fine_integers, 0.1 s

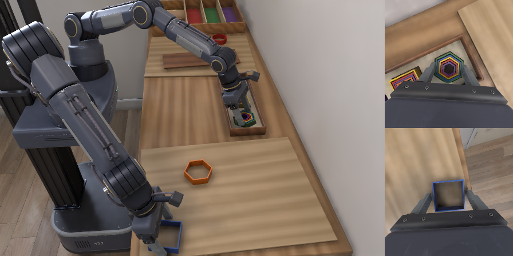R 381 -617 33, 30 -5 -95, -16 -99 0, 89. L 663 -181 34, 37 -21 -91, -49 -87 0, 65. Base. Camera 435 -1019 750, 4 74 -67, 100 -6 -1
38092,-61651,3302,30717,-2499,4732,8927,66326,-18140,3428,28683,-7585,6336,6528,0,0,0

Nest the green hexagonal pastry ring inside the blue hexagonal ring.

38081,-61646,3225,30706,-2553,4718,6927,66235,-18209,3338,28678,-7584,6345,8028,3,4,1
